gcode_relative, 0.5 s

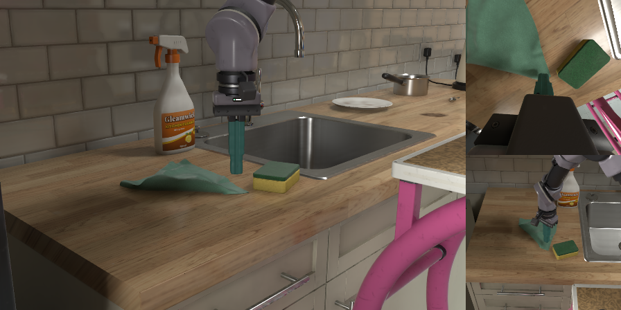R 584 280 957, 0 0 -100, -62 -78 0, 0. Camera -56 944 1236, 67 -69 -27, -72 -70 0

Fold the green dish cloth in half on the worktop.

G91 G1 X16.0 Y-5.7 Z12.8 A0.0 B0.0 C19.9 S15.0
